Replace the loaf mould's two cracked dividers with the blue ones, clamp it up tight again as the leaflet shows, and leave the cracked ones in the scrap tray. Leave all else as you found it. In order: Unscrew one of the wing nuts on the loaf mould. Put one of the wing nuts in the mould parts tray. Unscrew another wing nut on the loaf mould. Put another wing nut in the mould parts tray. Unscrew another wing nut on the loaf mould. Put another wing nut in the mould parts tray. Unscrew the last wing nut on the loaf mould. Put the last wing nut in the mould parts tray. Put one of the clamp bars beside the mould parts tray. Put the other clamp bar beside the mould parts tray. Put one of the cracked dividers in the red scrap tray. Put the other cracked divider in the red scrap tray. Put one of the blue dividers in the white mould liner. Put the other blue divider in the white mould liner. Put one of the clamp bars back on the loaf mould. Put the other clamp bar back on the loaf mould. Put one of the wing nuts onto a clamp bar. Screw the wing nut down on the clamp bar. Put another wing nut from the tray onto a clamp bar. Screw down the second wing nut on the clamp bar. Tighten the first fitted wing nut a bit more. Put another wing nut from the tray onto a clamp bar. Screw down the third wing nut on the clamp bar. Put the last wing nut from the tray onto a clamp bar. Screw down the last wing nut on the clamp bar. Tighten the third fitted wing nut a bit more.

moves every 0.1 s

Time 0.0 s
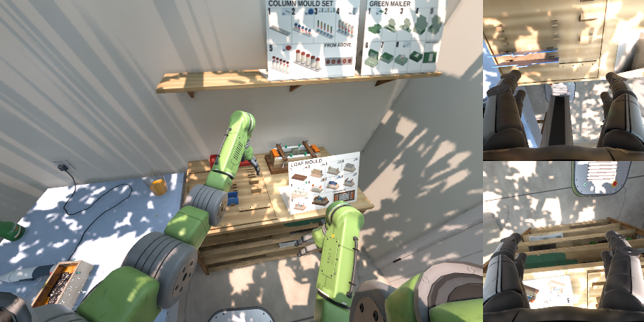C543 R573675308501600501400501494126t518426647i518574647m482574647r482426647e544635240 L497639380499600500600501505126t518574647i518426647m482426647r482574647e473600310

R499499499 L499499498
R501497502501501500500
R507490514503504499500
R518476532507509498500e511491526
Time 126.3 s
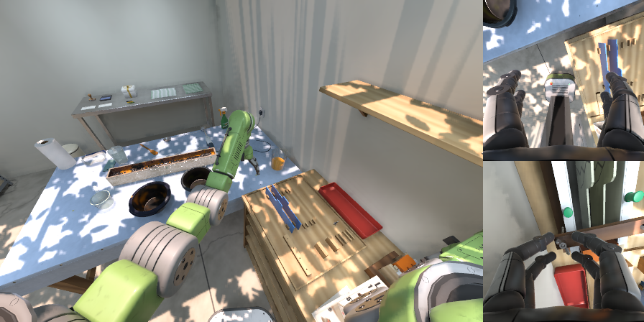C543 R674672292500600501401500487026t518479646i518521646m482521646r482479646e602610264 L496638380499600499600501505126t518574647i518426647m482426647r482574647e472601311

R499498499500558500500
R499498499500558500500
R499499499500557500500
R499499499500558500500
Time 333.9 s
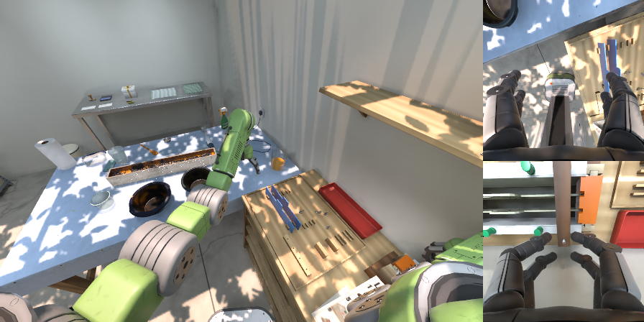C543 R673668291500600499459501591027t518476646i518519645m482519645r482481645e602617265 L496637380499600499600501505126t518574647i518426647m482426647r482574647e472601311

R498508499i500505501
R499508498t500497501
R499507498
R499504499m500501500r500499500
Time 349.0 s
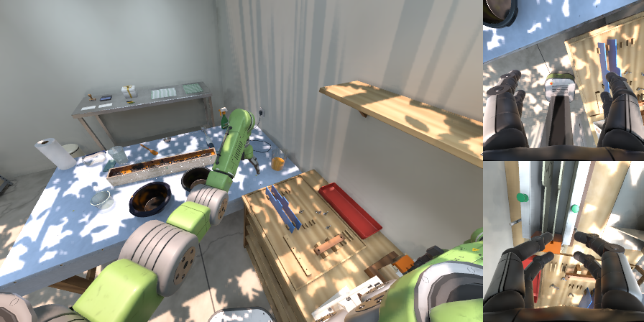C543 R650664283500600501421500439032t518476646i518524646m482524647r482475647e579618256 L496637380499600499600501505126t518574647i518426647m482426647r482574647e473601311

R508499478500482499500
R508498478500482499500
R507499478500482500500
R507499478500481500500
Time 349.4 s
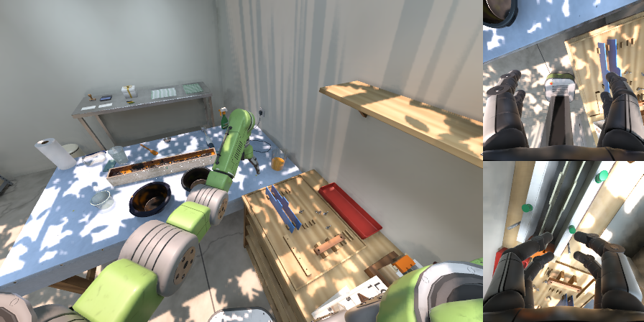C543 R654664274500600501440501420032t518476646i518524646m482524647r482475647e580616253 L496637380499600499600501505126t518574647i518426647m482426647r482574647e473601311

R507499478500481500500
R507499477500482499500
R507499477500482499500
R506500477500482500500
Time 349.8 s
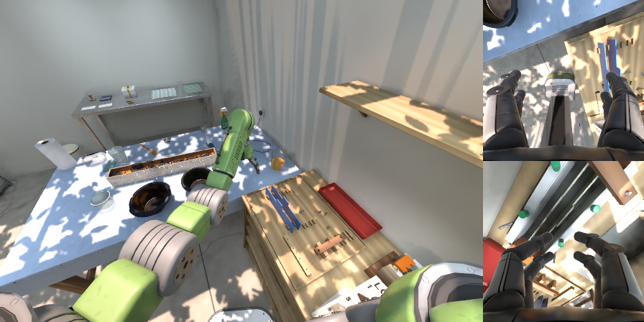C543 R657664265500600501464501407032t518476646i518524646m482524647r482475647e582614251 L496637380499600499600501505126t518574647i518426647m482426647r482574647e473601311

R507500477500482500500
R507499477500482500500
R507499477499481499500
R506499476499482499500
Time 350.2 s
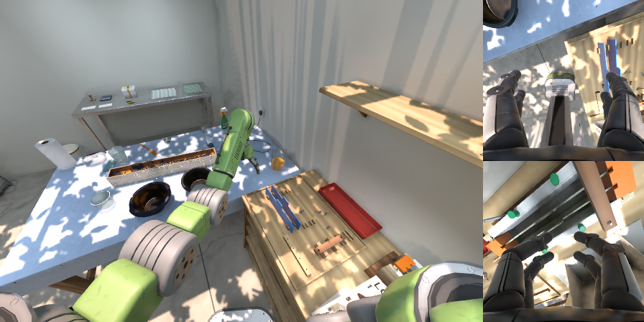C543 R660665256500600501490501400032t518476646i518524646m482524647r482475647e584612248 L496637380499600499600501505126t518574647i518426647m482426647r482574647e473601312

R506500476500482500500
R506500474500482500500
R506501473500482500500
R505502473500481500500
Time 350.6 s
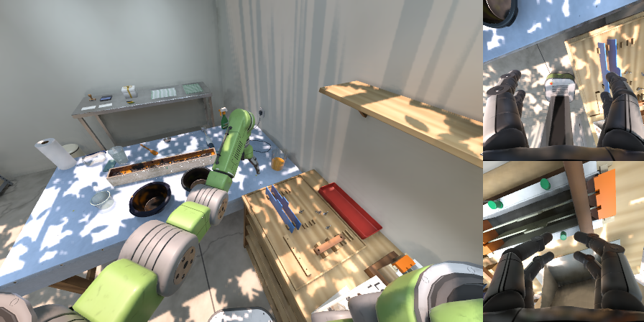C543 R663665245499600501517501401032t518476646i518524646m482524647r482475647e586610244 L496637380499600499600501505126t518574647i518426647m482426647r482574647e473601312

R503505472500481499500
R501507471500483499500
R500507476500487500500
R500504482500490500500
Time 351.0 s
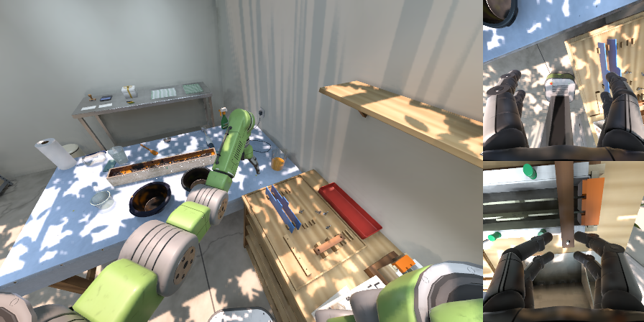C543 R664668235499600501539501408032t518476646i518524646m482524647r482475647e587609241 L496637380499600499600501505126t518574647i518426647m482426647r482574647e473601312

R499502491
hold
hold
hold
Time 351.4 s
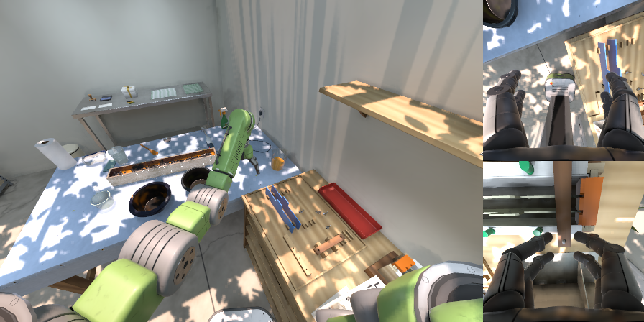C543 R664669234499600501541501409032t518476646i518524646m482524647r482475647e587609240 L496637380499600499600501505126t518574647i518426647m482426647r482574647e473601312

R500501499
R500503499
R500505499
R500505499
